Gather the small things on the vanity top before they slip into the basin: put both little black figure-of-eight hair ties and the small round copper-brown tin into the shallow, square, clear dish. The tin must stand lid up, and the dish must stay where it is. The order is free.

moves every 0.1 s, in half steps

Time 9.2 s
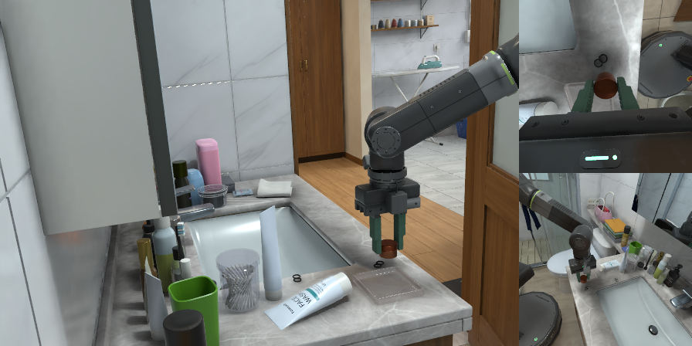C515 R557598463500600501597500524034e624485429

R487500420
R491504429
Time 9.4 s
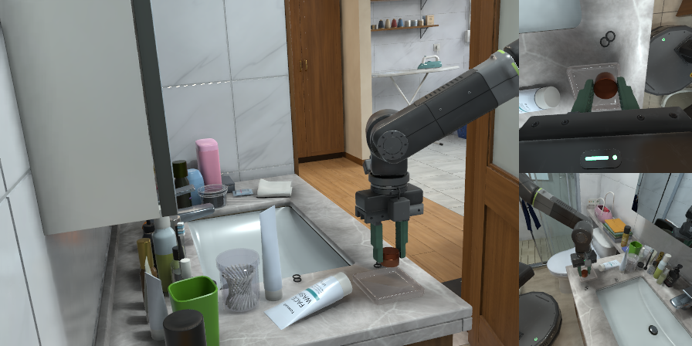C515 R555598454500600500597500524034e624484425

R491510442
R492514454
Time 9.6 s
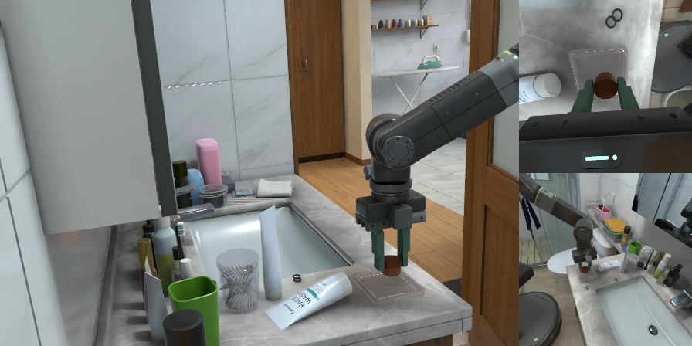C515 R554599447500600500597500524034e623484422

R496520470
R500524485
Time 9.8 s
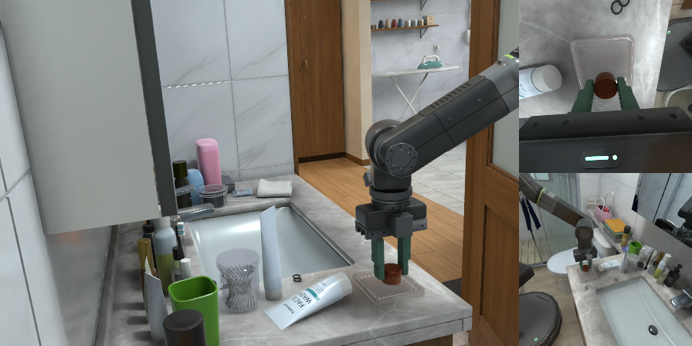C515 R553602444500600500597500524034e622485421

R501520496
R502512499500500500514
